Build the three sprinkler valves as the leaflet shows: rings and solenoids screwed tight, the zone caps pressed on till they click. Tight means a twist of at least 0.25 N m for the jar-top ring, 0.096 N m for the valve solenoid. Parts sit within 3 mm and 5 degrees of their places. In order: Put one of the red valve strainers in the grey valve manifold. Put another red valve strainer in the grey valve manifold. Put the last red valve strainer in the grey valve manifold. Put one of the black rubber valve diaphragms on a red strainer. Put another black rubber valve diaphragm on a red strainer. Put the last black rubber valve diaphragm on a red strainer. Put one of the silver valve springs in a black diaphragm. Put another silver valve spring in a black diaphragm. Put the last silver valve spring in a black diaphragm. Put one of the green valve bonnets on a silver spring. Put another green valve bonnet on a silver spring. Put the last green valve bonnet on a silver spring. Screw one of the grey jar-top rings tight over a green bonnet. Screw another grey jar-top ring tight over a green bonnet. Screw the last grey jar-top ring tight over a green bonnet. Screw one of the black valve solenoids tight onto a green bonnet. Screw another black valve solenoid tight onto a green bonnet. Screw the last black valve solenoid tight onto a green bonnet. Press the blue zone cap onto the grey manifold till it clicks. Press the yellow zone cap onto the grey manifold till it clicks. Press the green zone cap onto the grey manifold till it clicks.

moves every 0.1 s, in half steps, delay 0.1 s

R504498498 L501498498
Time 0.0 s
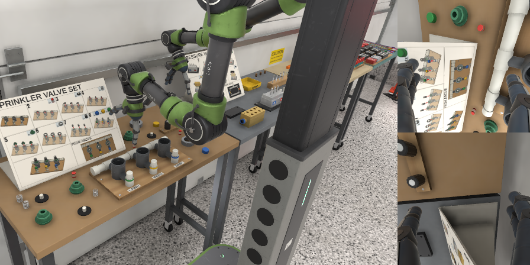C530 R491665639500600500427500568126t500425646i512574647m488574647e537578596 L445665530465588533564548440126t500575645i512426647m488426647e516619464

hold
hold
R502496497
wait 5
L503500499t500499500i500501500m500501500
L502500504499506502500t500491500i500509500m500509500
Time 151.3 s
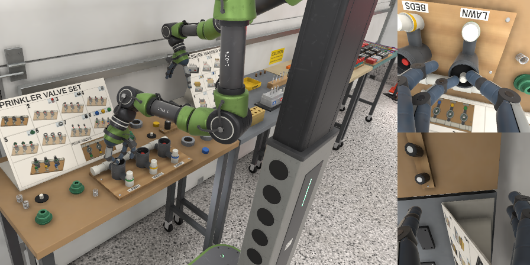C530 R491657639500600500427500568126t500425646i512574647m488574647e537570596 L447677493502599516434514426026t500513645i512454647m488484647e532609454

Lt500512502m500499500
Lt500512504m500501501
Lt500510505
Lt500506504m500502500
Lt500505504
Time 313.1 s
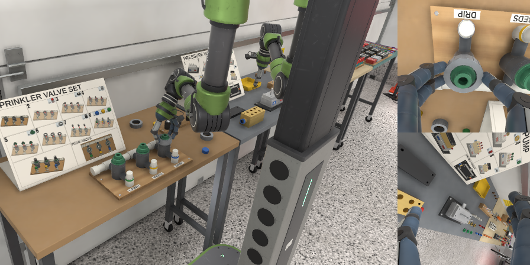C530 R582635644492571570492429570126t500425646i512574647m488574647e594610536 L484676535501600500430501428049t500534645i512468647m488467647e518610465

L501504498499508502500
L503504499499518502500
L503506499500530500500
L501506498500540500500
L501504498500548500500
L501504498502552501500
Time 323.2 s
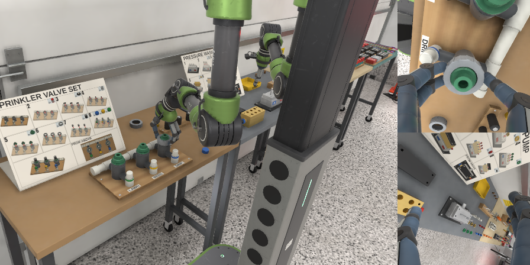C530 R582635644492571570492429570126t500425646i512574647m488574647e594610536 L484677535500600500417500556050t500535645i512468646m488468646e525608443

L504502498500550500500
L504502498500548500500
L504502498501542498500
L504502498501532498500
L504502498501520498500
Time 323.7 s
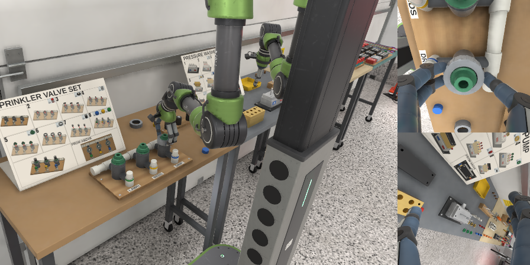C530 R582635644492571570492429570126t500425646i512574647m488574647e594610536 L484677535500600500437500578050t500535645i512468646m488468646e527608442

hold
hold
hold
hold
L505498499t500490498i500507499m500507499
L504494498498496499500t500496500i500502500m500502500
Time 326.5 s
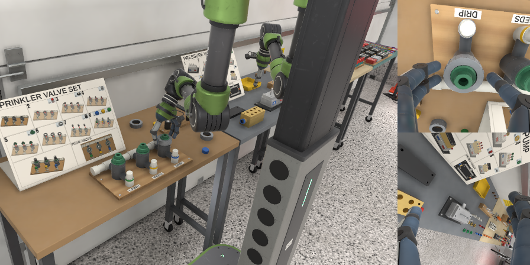C530 R582635644492571570492429571126t500425646i512574647m488574647e594610536 L484676535500600500432500427068t500544646i512458646m488458647e518610465

Lt500488500i500512500m500512500
Lt500488500i500512500m500512500
Lt500498500i500501500m500501500
Lt500493498i500505499m500505499
Lt500487497i500508498m500509498
Lt500485496i500510497m500510497
L501500498500504500500i500511498m500511498
L501500498500512500500
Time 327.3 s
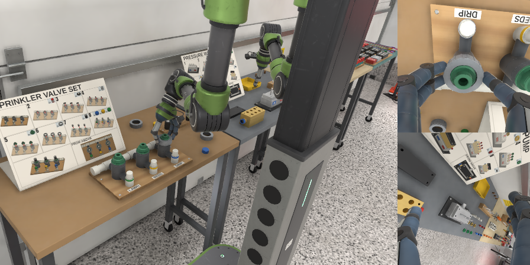C530 R582635644492571570492430571126t500425646i512574647m488574647e594610536 L483676535500600500432500427050t500534645i512468647m488467647e518610465

L503498499500522500500t500486497
L503500499500534500500
L503500499500542500500
L504500498502546501500
L504500498502548501500
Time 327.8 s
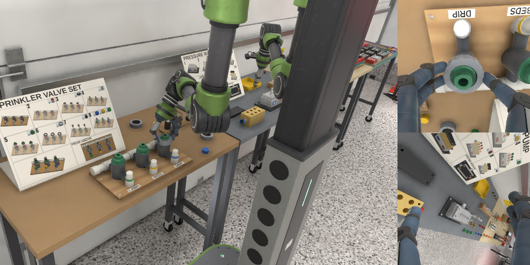C530 R582635644492571570492429570126t500425646i512574647m488574647e594610536 L484677535500600500421500439050t500534645i512468647m488467647e518610463

L503500499500550500500
L501500498500550500500
L502500497500550500500
L504500498502550501500
L504500498502548501500
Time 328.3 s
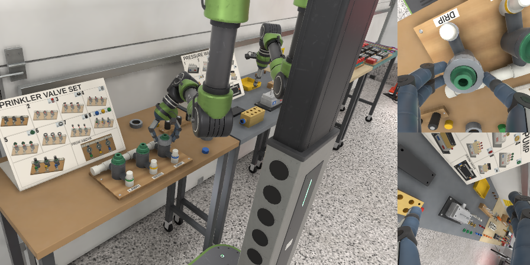C530 R582635644492571570492429570126t500425646i512574647m488574647e594610536 L484677535501600500405501470050t500534645i512468647m488467647e520610457

L503498499500548500500
L501498498500548500500
L501500498500550500500
L501500498502550501500
L501500498502548501500
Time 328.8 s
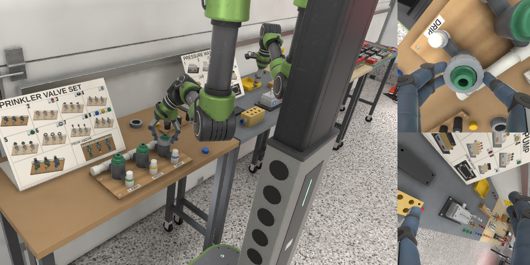C530 R582635644492571570492429570126t500425646i512574647m488574647e594610536 L484677535501600500400501504050t500535645i512468647m488468647e521610451

L503500499502548501500
L503500499502548501500
L503500499502548501500
L503500499500548500500
L504500498500548500500
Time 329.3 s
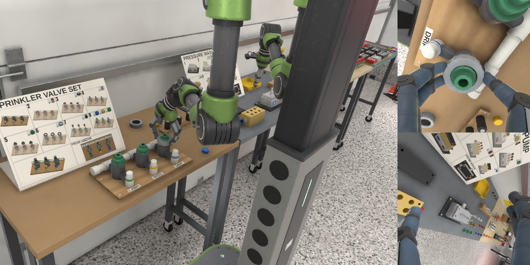C530 R582635644492571570492429570126t500425646i512574647m488574647e594610536 L484677535500600500407500537050t500534645i512468647m488467647e523609446

L504500498500548500500
L504500498502550501500
L502500497500550500500
L502500497500550500500
L502500497500544500500
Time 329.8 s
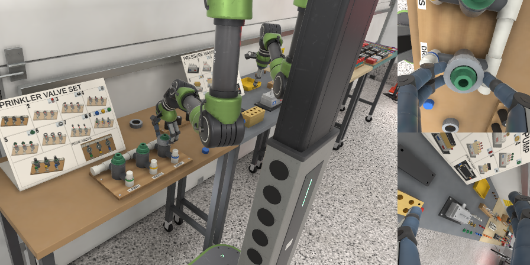C530 R582635644492571570492429570126t500425646i512574647m488574647e594610536 L484677535500600500425500567050t500535645i512468647m488468647e525608443

L502500497500536500500
L502500497503526499500
hold
hold
L502500497500502500500
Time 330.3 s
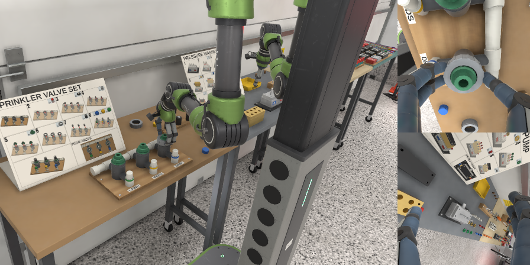C530 R582635644492571570492429570126t500425646i512574647m488574647e594610536 L484677535500600500444500583050t500535645i512468647m488468647e527608442

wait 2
Lt500489498i500508498m500508498
Lt500496500i500503500m500503500
L504498498t500501500i500499500m500499500
Lt500502500i500498500m500498500
Lt500503500i500496500m500496500
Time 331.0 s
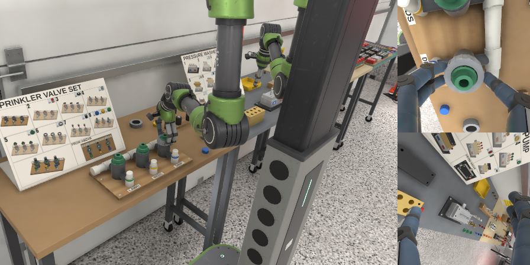C530 R582635644492571570492429570126t500425646i512574647m488574647e594610536 L484677535500600500444500583053t500537645i512467647m488467647e527608442

Lt500503500i500495500m500495500
Lt500507500i500491500m500492500
Li500493500
Lt500503500
hold
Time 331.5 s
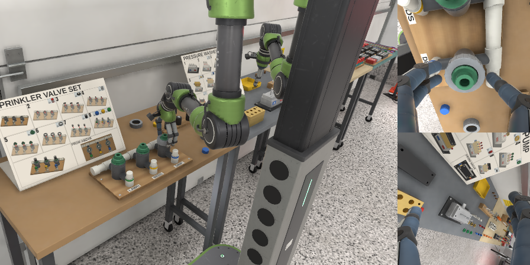C530 R582635644492571570492429570126t500425646i512574647m488574647e594610536 L484677535500600500444500583068t500544645i512459647m488459647e527608442

L500500500500498500500
L498500499500484500500
L498500499500466500500
L501500498500438500500
L501498498500416500500
L500498500499394502500
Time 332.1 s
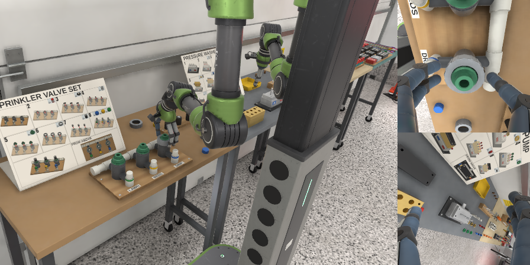C530 R582635644492571570492429570126t500425646i512574647m488574647e594610536 L484677535501600500432501573069t500544645i512458647m488458647e526608442

L500498500499380502500
L499498502501370503500
L497498501501366503500
L498498499499370502500
L500498500499376502500
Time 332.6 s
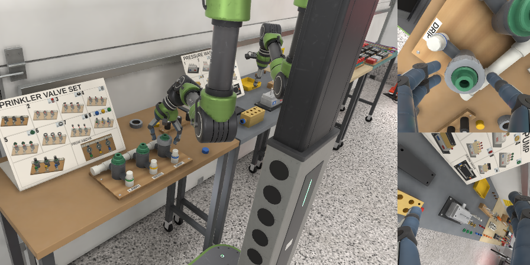C530 R582635644492571570492429570126t500425646i512574647m488574647e594610536 L484677535501600501401501490069t500544645i512458647m488458647e520610454

L501498498497396501500
L501498498497416501500
L501498498498440499500
L501498498498458499500
L502500497498476499500
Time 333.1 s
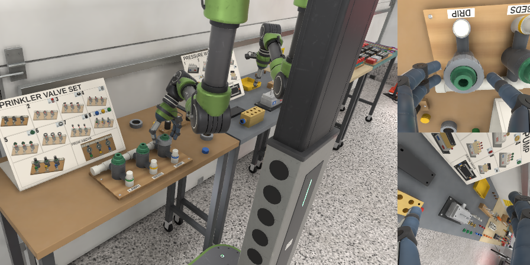C530 R582635644492571570492430571126t500425646i512574647m488574647e594610536 L484677535500600500426500432069t500544645i512458647m488458647e518610464

hold
hold
hold
hold
L499498497t500492500i500508500m500508500
Lt500488500i500512500m500512500
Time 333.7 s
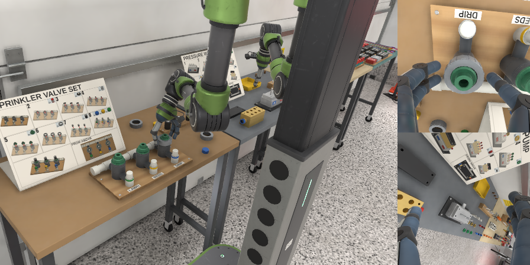C530 R582635644492571570492429571126t500425646i512574647m488574647e594610536 L484677535500600500432500427069t500544645i512458647m488458647e518610465

Lt500488500i500512500m500512500
Lt500488500i500512500m500512500
Lt500498499i500502499m500502499
L501500498t500493498i500506498m500505498
Lt500487497i500509498m500509498
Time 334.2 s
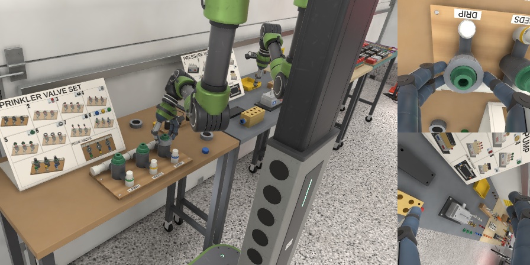C530 R582635644492571570492429571126t500425646i512574647m488574647e594610536 L484677535500600500432500427052t500535646i512466647m488467647e518610465

Lt500486497i500511498m500510498
L501498498502504501500t500486497m500510498
L501498498502512501500i500511498
L501498498500522500500
L501498498500534500500
L501498498500542500500
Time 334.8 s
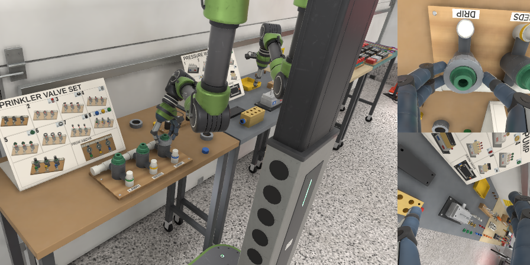C530 R582635644492571570492429570126t500425646i512574647m488574647e594610536 L484677535500600500426500432050t500534645i512467647m488468646e518610463

L501498498500546500500
L501498498500548500500
L501498498500548500500
L501500498502550501500
L503500499502548501500
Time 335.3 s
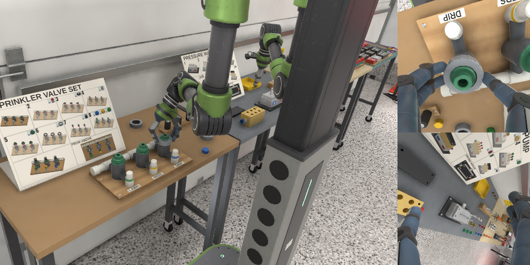C530 R582635644492571570492429570126t500425646i512574647m488574647e594610536 L484677535500600499410500457050t500534645i512467647m488468646e519610459

L503498499502548501500
L504498498500548500500
L504498498500550500500
L504498498500550500500
L504498498502548501500
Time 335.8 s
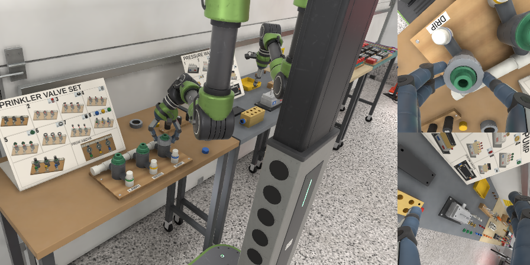C530 R582635644492571570492430571126t500425646i512574647m488574647e594610536 L484677535500600499400500493050t500534645i512467647m488468646e521610452

L501498498502548501500
L501498498501548498500
L503500499501548498500
L503500499500548500500
L503498499502548501500
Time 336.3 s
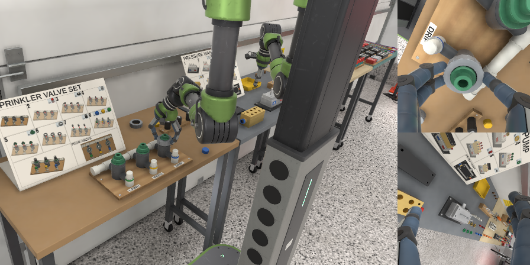C530 R582635644492571570492429570126t500425646i512574647m488574647e594610536 L484677535500600500403500524050t500534645i512467647m488468646e522609448

L503498499502550501500
L501500498502550501500
L501500498500548500500
L503500499501548498500
L504500498501548498500
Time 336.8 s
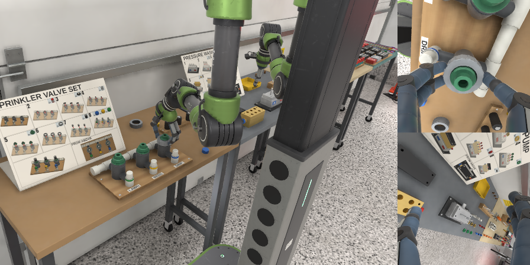C530 R582635644492571570492429570126t500425646i512574647m488574647e594610536 L484677535500600500417500556050t500534645i512467647m488468646e524609444

L504500498501548498500
L502500497500544500500
L502500497500538500500
L502500497500526500500
hold
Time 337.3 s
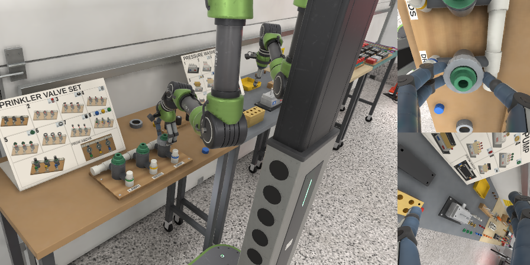C530 R582635644492571570492429570126t500425646i512574647m488574647e594610536 L484677535500600500439500579050t500534645i512467647m488468646e527608442

L502500497500506500500
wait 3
Lt500490498i500508499m500507499
Lt500496500i500503500m500502500
Lt500501500i500499500m500499500
Lt500502500i500498500m500498500
L501500498t500503500i500496500m500496500
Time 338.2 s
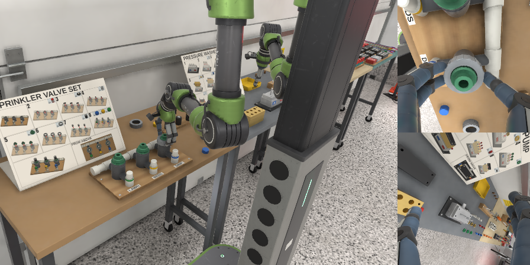C530 R582635644492571570492429570126t500425646i512574647m488574647e594610536 L484677535500600499444500583053t500537645i512466647m488467646e527608442

Lt500503500i500495500m500495500
Lt500507500i500493500m500492500
Lt500506500i500494500
Lt500503500
Lt500501500
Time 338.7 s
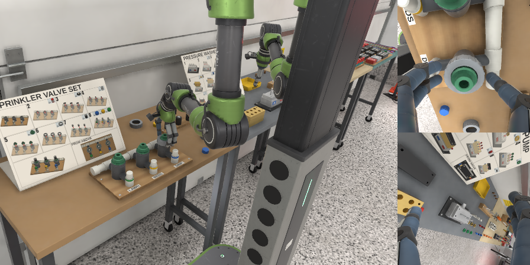C530 R582635644492571570492429570126t500425646i512574647m488574647e594610536 L484677535500600499444501583068t500543645i512458647m488458646e527608442

L501498498502498501500
L501498498502484501500
L501498498500466500500
L503500499500440500500
L503500499500416500500
L501500498500394500500
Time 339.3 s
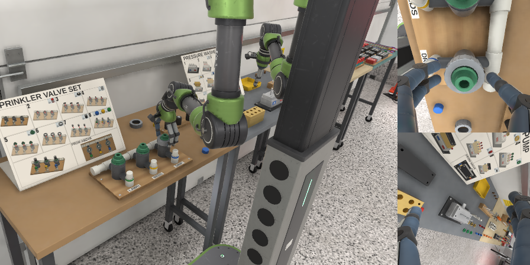C530 R582635644492571570492429570126t500425646i512574647m488574647e594610536 L484677535500600500432501573068t500543645i512458647m488458646e526608442

L498498499500378500500
L497498501501370503500
L499498502501368503500
L499498502499370502500
L500496500499376502500
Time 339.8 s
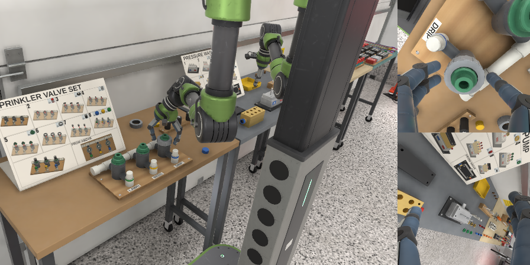C530 R582635644492571570492429570126t500425646i512574647m488574647e594610536 L484677535501600500400501500068t500543645i512458647m488458646e521610451

L501496498497394501500
L501498498498416499500
L501498498498440499500
L501498498498458499500
hold
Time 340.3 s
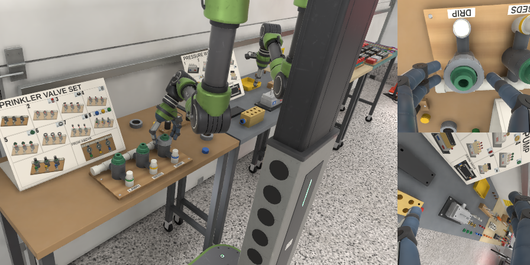C530 R582635644492571570492430571126t500425646i512574647m488574647e594610536 L484677535500600501424500434068t500543645i512458647m488458646e518610463

hold
L501500498
hold
hold
Lt500491500i500508500m500508500
Lt500488500i500512500m500512500
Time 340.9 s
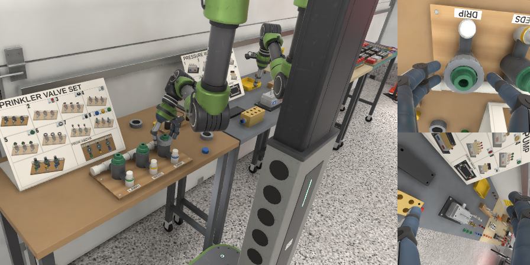C530 R582635644492571570492429571126t500425646i512574647m488574647e594610536 L484677535500600500432500427068t500543645i512458647m488458646e518610465

Lt500488500i500512500m500512500
Lt500499500i500512500m500512500
Lt500499500i500501500m500501500
Lt500493499i500503499m500504499
Lt500486497i500506498m500506498
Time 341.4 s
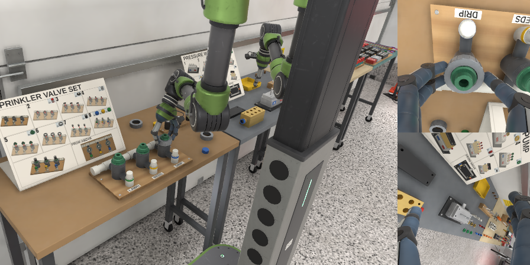C530 R582635644492571570492429570126t500425646i512574647m488574647e594610536 L484677535500600500431500427052t500537646i512468647m488468647e518610465

Lt500484497i500509498m500509498
L501498498500504500500t500485497i500510498m500510498
L501498498500510500500m500511498
L501498498500522500500
L501498498502534501500
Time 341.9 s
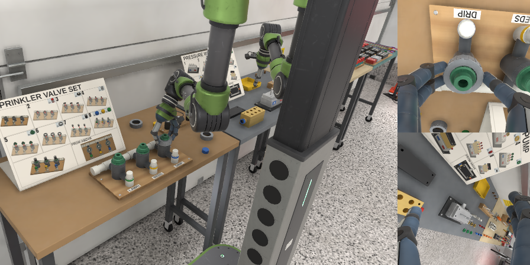C530 R582635644492571570492429570126t500425646i512574647m488574647e594610536 L484677535500600500430500428050t500535645i512468647m488467647e518610465

L501498498502542501500
L501498498502546501500
L501498498500548500500
L501498498500550500500
L501498498500550500500
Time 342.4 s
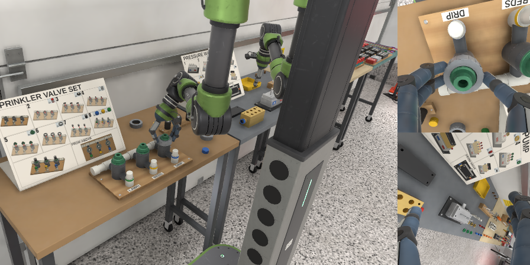C530 R582635644492571570492429570126t500425646i512574647m488574647e594610536 L484677535500600500413500450050t500535645i512468647m488468647e519610460

L503498499500548500500
L503498499502548501500
L504498498502548501500
L504498498502550501500
L503498499500550500500
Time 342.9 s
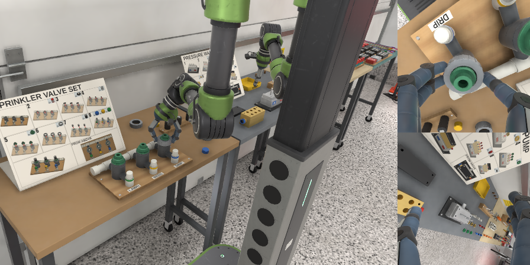C530 R582635644492571570492429570126t500425646i512574647m488574647e594610536 L484677535500600500401500486050t500535645i512468647m488468647e521610453

L503500499500548500500
L503500499500548500500
L504500498502548501500
L503500499502548501500
L503500499502548501500
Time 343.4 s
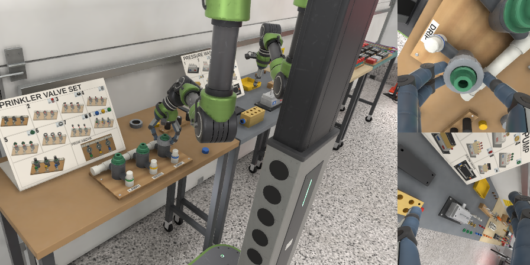C530 R582635644492571570492429570126t500425646i512574647m488574647e594610536 L484677535500600499401500517050t500535645i512468647m488468647e522610449

L503500499501548498500
L504500498501548498500
L504500498500550500500
L504500498502550501500
L504500498500550500500
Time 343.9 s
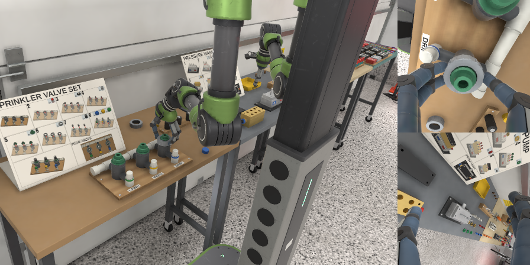C530 R582635644492571570492429570126t500425646i512574647m488574647e594610536 L484677535500600500413500549050t500535645i512468647m488468647e524609445

L504500498501548498500
L504500498501548498500
L504500498501544498500
L504500498500536500500
L503498499500526500500
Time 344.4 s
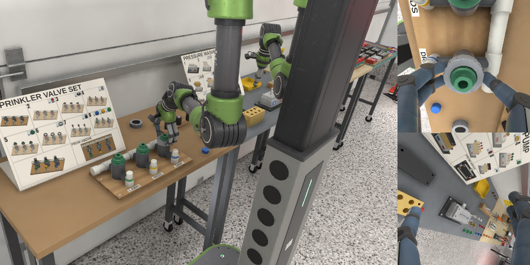C530 R582635644492571570492429570126t500425646i512574647m488574647e594610536 L484677535500600500435500576050t500535645i512468647m488468647e526608442

hold
hold
hold
hold
hold
